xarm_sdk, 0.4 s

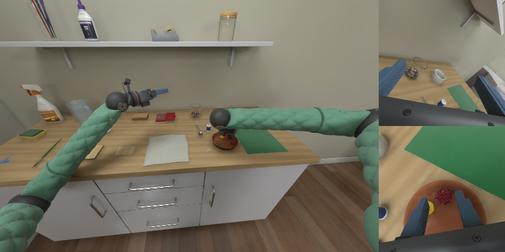R 696 -279 979, 46 -49 -74, -73 -68 0, 43. L 808 92 1177, 66 -75 -7, -65 -62 44, 110. Camera 151 -8 1406, 83 -7 -56, -9 -100 0
right.set_servo_cartesian([696.1, -279.4, 978.8, -179.7, -42.2, -47.0])
right.set_gripper_position(329)
left.set_servo_cartesian([807.7, 92.1, 1176.6, 99.3, -63.6, 33.3])
left.set_gripper_position(850)

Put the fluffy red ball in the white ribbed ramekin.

right.set_servo_cartesian([707.3, -291.0, 946.4, -179.8, -42.2, -47.0])
left.set_servo_cartesian([807.7, 91.8, 1176.7, 99.2, -63.6, 33.4])
